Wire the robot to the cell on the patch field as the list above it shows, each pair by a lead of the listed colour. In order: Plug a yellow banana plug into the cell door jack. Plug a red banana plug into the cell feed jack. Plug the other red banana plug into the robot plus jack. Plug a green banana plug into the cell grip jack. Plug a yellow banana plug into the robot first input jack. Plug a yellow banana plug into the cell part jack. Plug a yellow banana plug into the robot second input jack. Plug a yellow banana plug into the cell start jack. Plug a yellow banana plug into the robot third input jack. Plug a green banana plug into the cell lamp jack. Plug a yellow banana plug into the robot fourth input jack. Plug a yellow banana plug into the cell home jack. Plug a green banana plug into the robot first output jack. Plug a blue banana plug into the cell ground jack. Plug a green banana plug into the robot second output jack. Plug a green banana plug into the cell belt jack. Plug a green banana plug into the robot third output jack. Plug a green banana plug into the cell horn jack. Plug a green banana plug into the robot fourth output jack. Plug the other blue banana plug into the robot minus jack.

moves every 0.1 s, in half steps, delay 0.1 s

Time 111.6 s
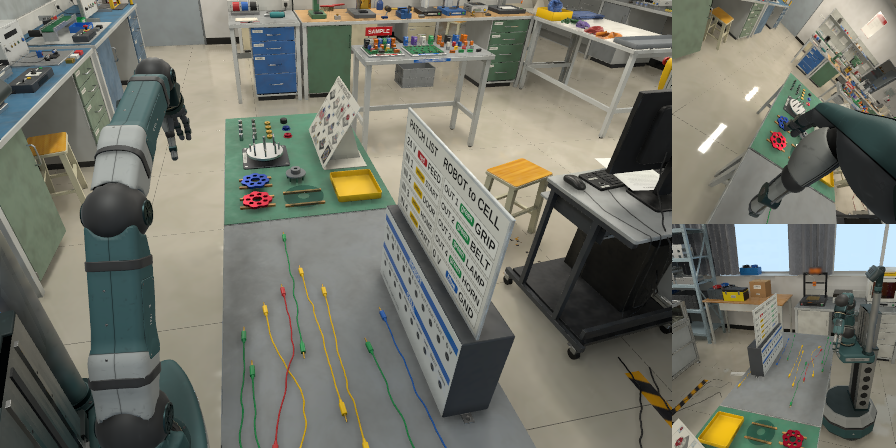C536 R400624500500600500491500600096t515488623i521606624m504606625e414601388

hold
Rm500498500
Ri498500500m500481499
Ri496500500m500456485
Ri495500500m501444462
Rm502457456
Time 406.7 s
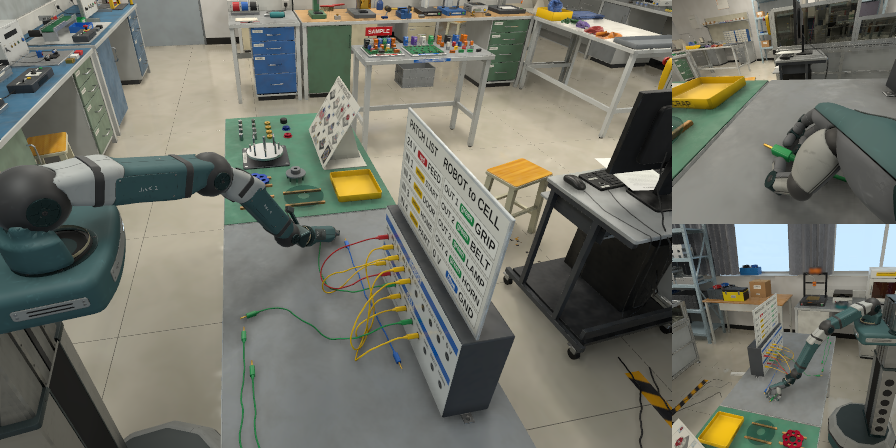C536 R489726540493569572600500509008t518530606i518563607m506543574e430622458

R496504499t499503500i500495500
R496504499
Rt499502500i500495500
R498506498498500500500t500502499i501497499
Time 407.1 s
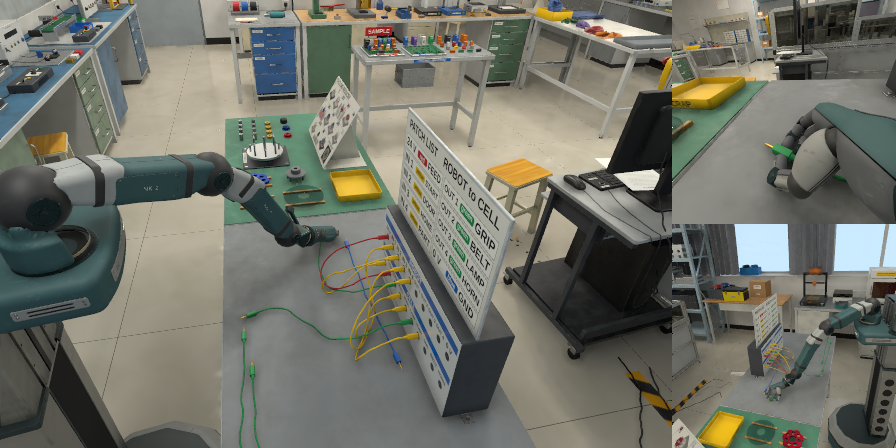C536 R489726541493569572600500509003t518533606i518559608m506543574e430622458

R498506498492496499500t501507497i502493496m500500497
R498508500486494500500t501511495i502489494
R498508500488494500500m500500497
Rm500500497
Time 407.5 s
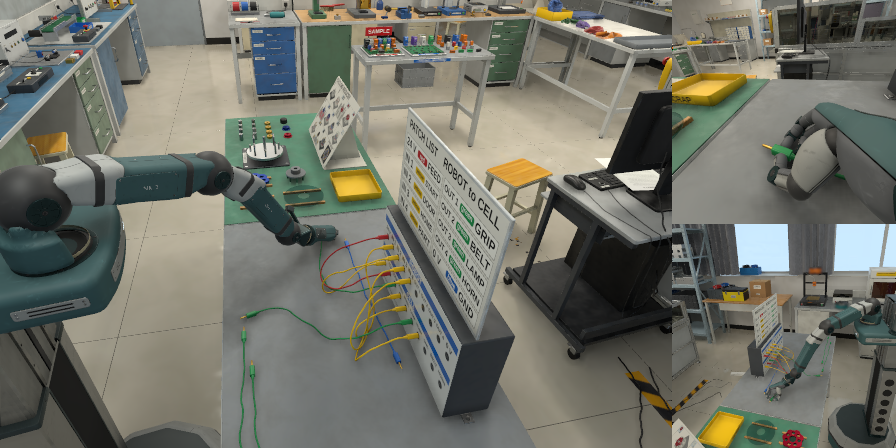C536 R489727541492573567599500512002t518534606i519558607m506544572e430621458

Rm500500497
Rm500500497
Rm500500497
R496508497
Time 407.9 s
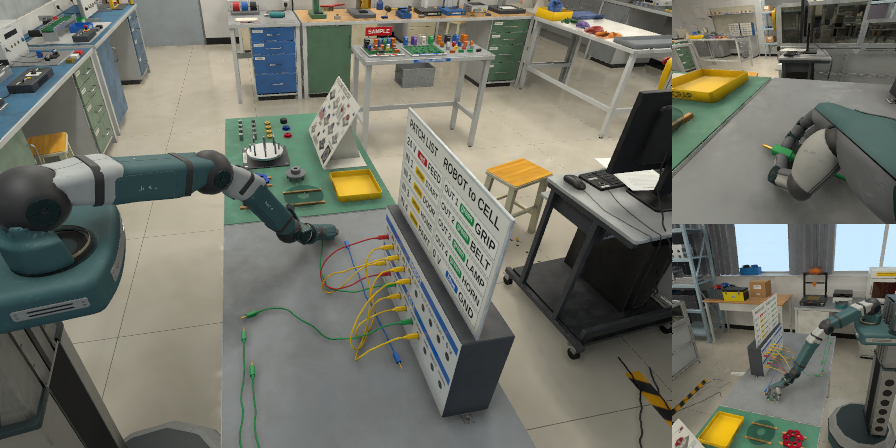C536 R489727541492574566599500513002t518534606i518558607m506544568e430621458

R496506497m500500497
R496502497500500502500
R496488497503504505500t501510495m500500497
R497468495509508507500
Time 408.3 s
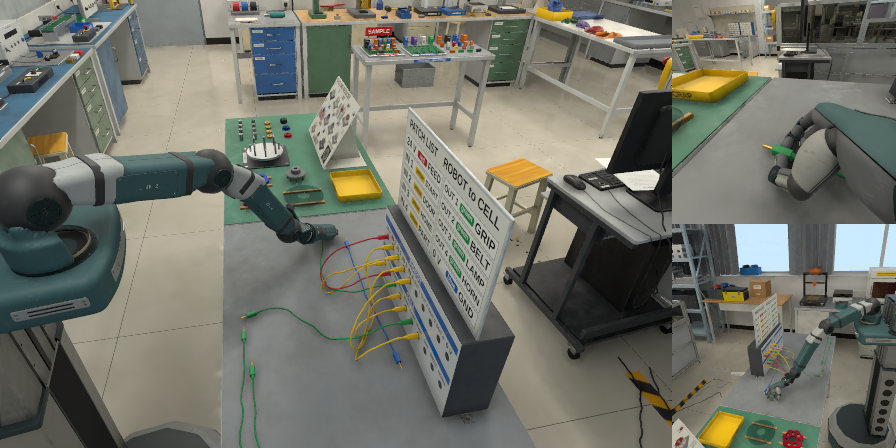C536 R489726540491574567599501512001t518534606i518558608m506544565e430619459

R498448498513510508500t501508496i502491495m500501498
R498444500515512510500t500505498i501494497
R498452500513510510500t500504498i501495497m500501499
R498464500509508507500
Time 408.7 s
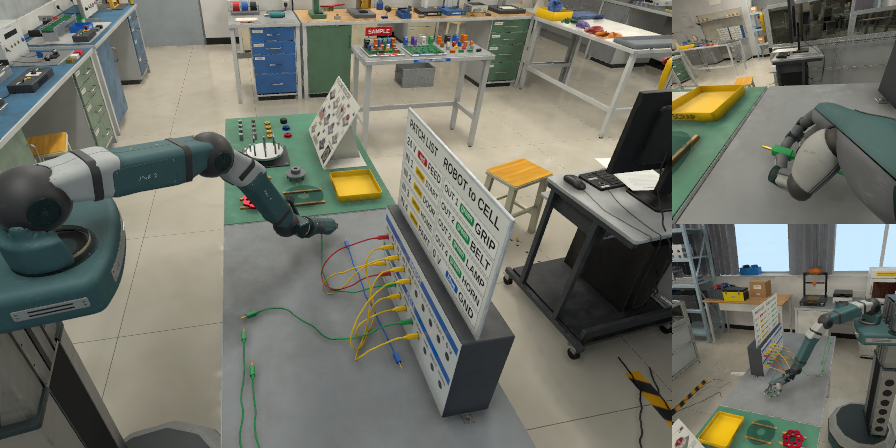C536 R489715540492567574600506505002t518534606i518558608m506545563e432609460

R500480498
R500492500
hold
hold
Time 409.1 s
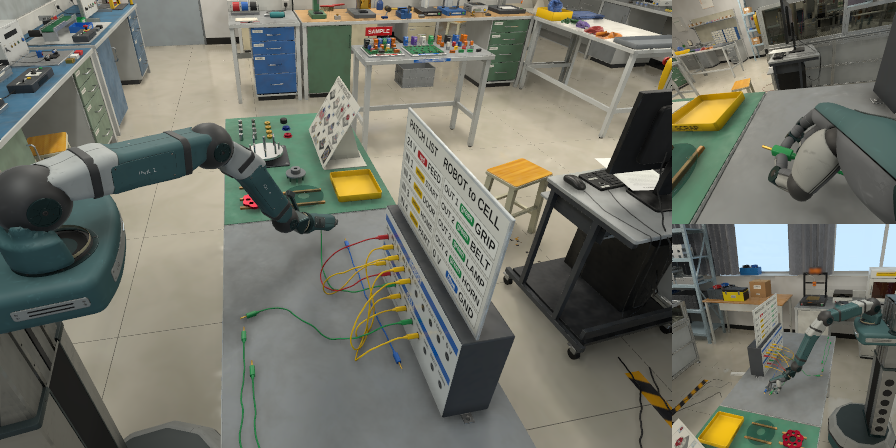C536 R489713540493565576600508503002t518534606i518558608m506545563e432606460

hold
hold
R503486480501506504500
R508468457505512509500
R514446429506518513500
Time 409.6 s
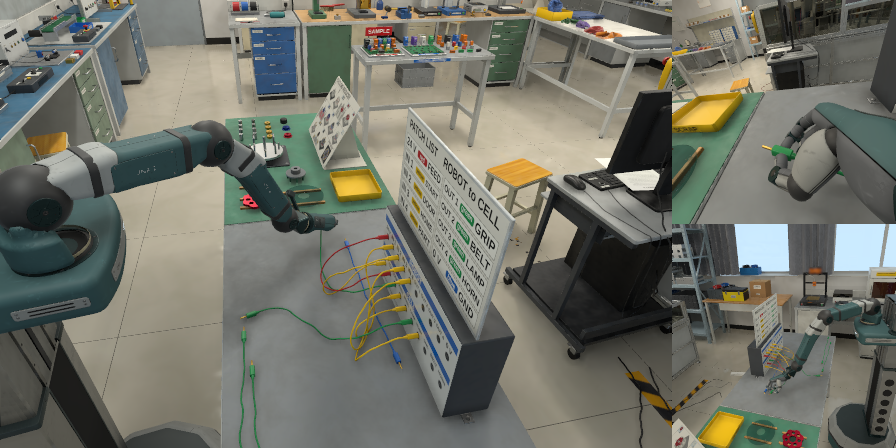C536 R489710536494564577599510500002t518534606i518558608m506545563e433601459

R515434409508524515500t500505498i501494497
R519426398510528518500t501506497i502493496
R522426394509530520500t501508497i502492496
R522424394511532520500t501509496i502491495
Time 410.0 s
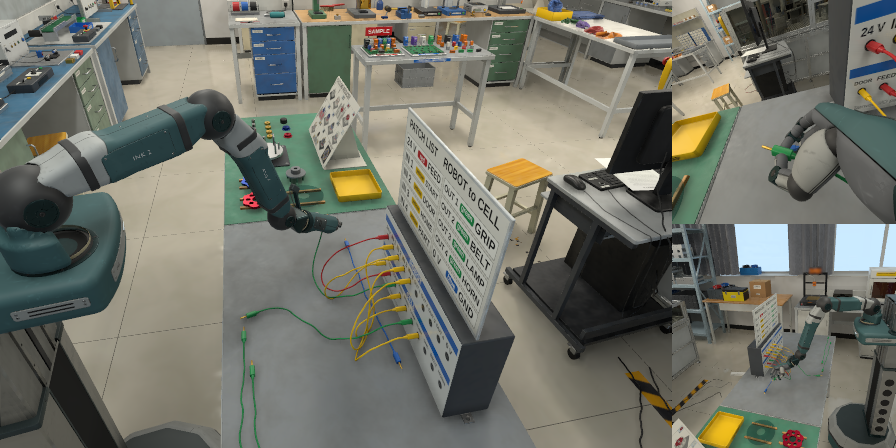C536 R493696517501558581596522482002t518534606i519558608m506545563e437581452

R520424394512532518500i501490494
R518424393512532518500t501510495i501489494
R518422393512532518500
R518426393512534518500
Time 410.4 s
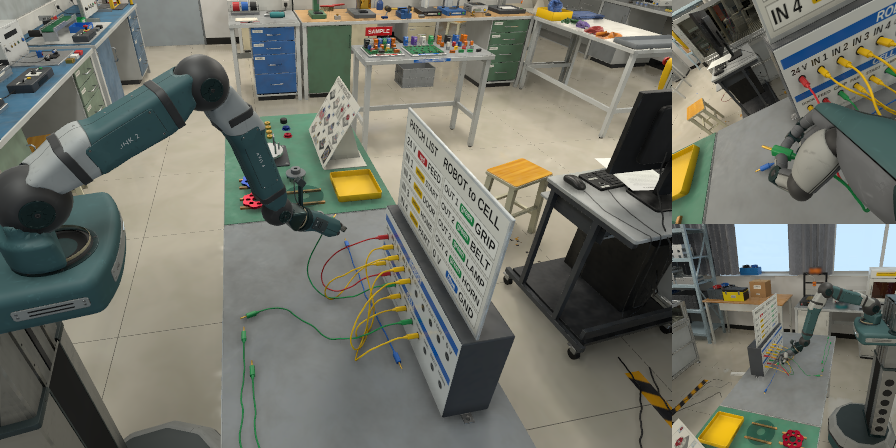C536 R497680495513552584586536464002t518534606i518558608m506545563e438563441

R520432392512534516500
R525442388512536516500
R529454383512538516500
R536468378510538514500
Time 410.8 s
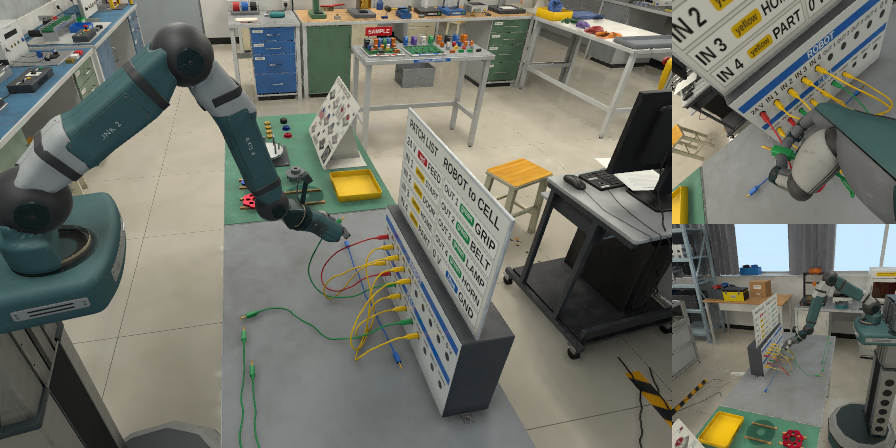C536 R502667473529547583570549448002t518534606i518558608m506545563e436549428

R538482376508538513500
R540492377508538513500
R540498377508536513500
R545504375506536511500
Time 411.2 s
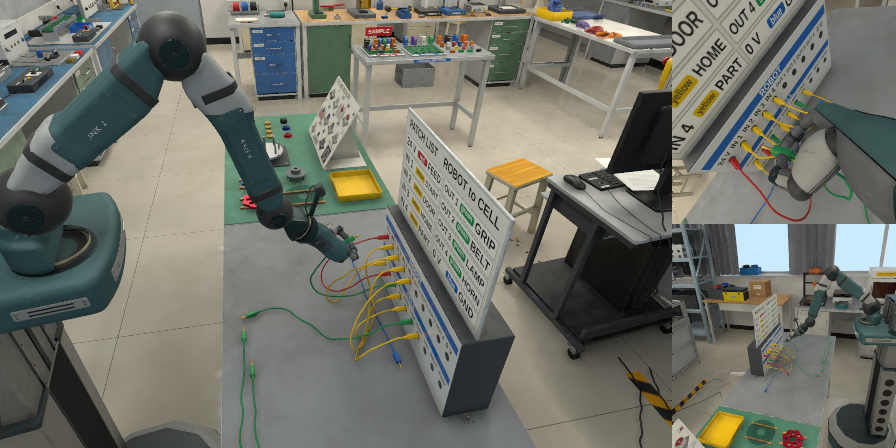C536 R510665449546546576550558436002t518534606i518558608m506545563e438545417

R550510380507534509500
R559526404507530509500
R563542428505522507500
R564554461501514504500
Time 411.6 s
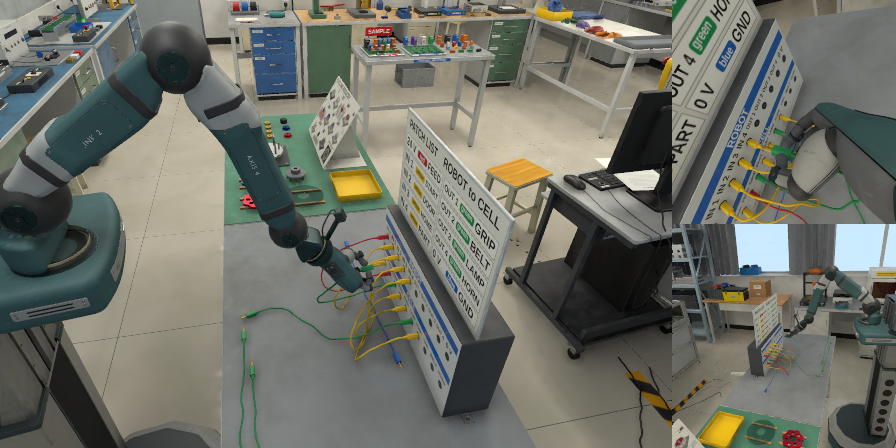C536 R522670430558545568532564430002t518534606i518558608m506545563e444550408

R559556482499506504500
R555554500
R550550505
R542544506500500500500
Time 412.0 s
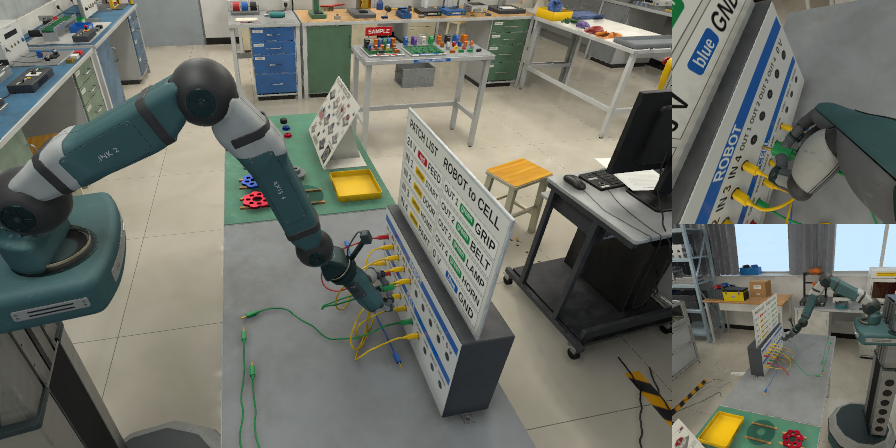C536 R533681429558547567529564429002t518534606i518558608m506545563e451562408

R532532505
R518518501
R508508499t501508496i502491494
Rt501505498i501494496
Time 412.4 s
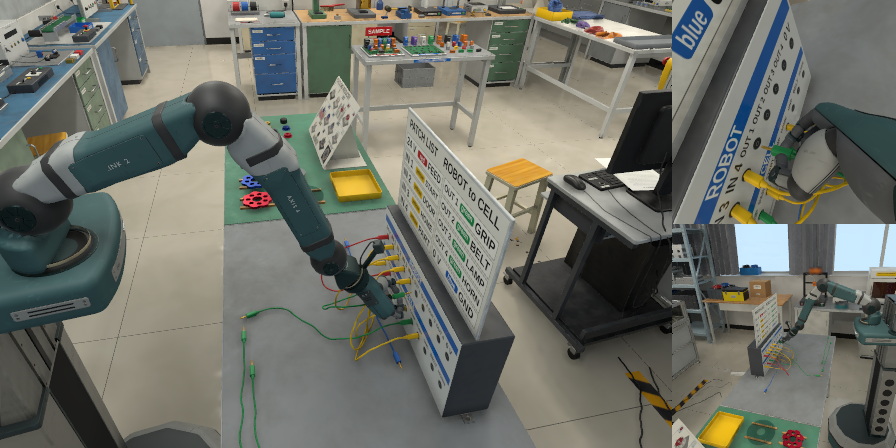C536 R538685429558547567529564429002t518534606i518558608m506545563e454568409

R500500498t501504499i501495497
hold
hold
R506500501502502502500t500505498i501494497
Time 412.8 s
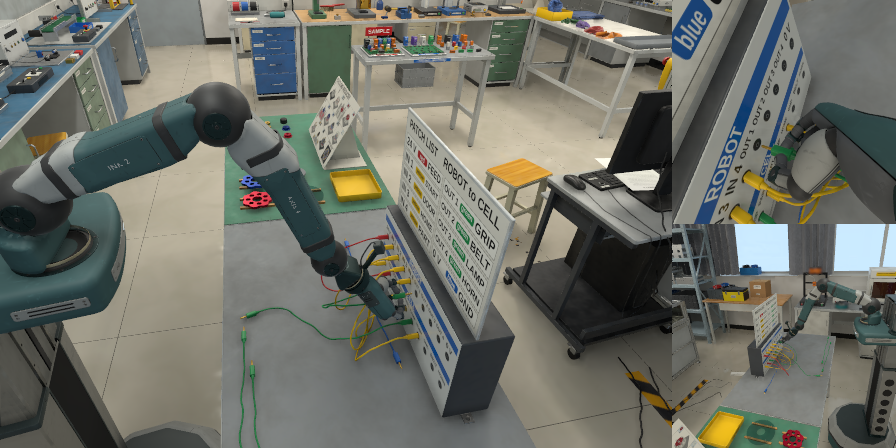C536 R538686429558546567529564429002t518534606i518558608m506545563e454568409

R510502501
R512504504502502502500t501507497i502493496
R508508503
R506508503i501493496
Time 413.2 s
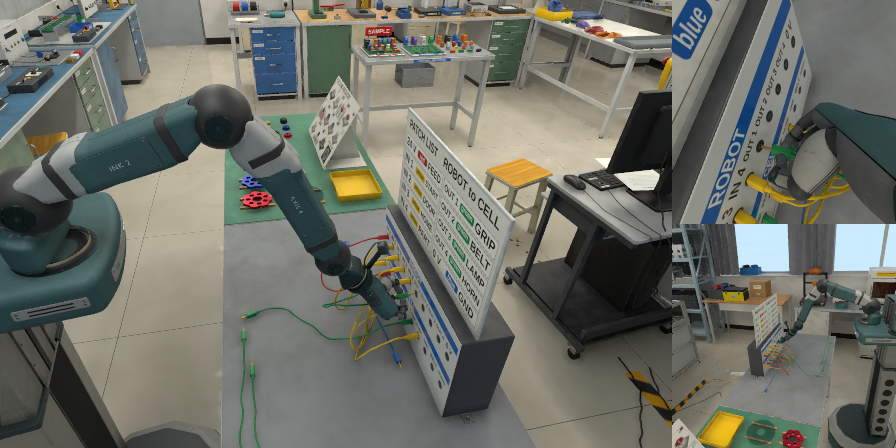C536 R540686430559547566527566430002t518534606i519558608m506545563e455569409

R504506501
R504504501
R506502501500500502500
R506498501499500506500
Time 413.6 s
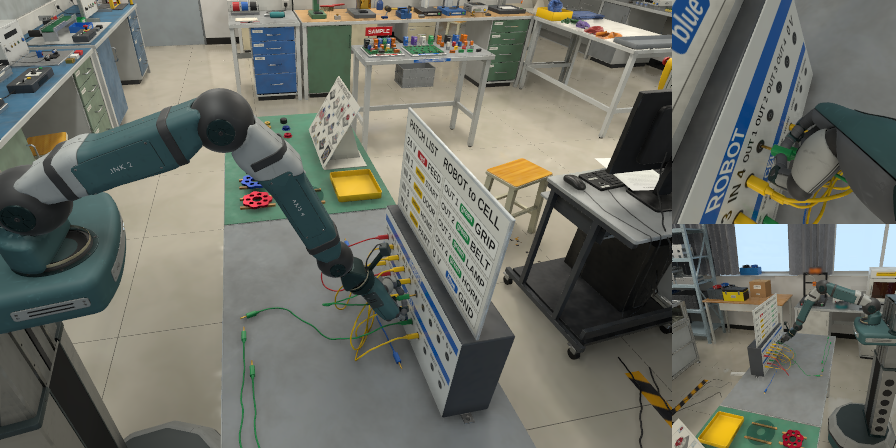C536 R541687430558547566527566430002t518534606i518558608m506545563e455571409

R506494501498500512500i502492496
R504492499498500516500i501493496
R504492499497500518500
R504492499498500516500i501493496
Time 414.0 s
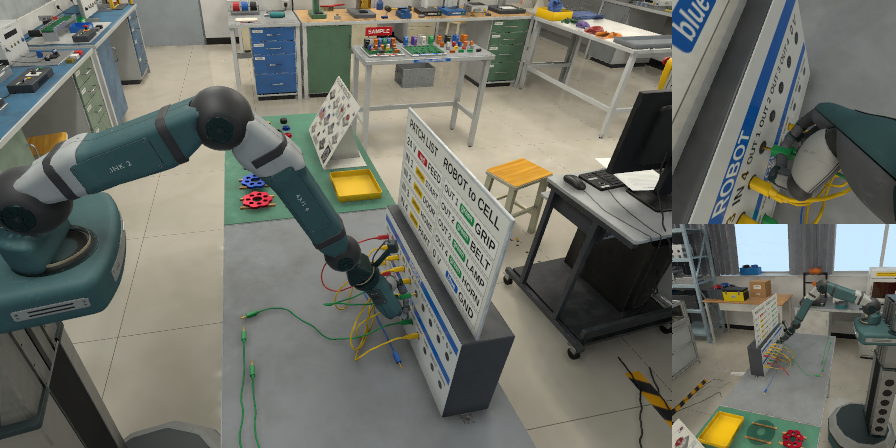C536 R542686430554553565521567429002t518534606i518557608m506545563e455569409

R502492500498500514500i502492496
Rt501509496i502491495
Rt501510495i502489494
Rt502512494i502488493
